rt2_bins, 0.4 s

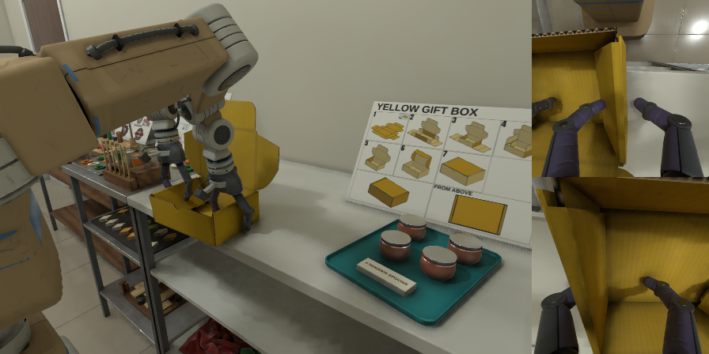R 482 -82 818, 21 5 -98, -8 100 3, 65, tips 0 -41 146, 0 41 147. L 459 103 848, 1 -10 -99, -6 99 -10, 40, tips 0 28 145, 0 -29 145. Base. Camera 4 -608 1178, 71 62 -33, 65 -76 -3

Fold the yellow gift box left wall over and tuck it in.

0 128 128 128 128 128 128 100 128 128 128 128 127 128 128 129 119 128 128 128 206 128 122 127 128 134 128 128 128 128
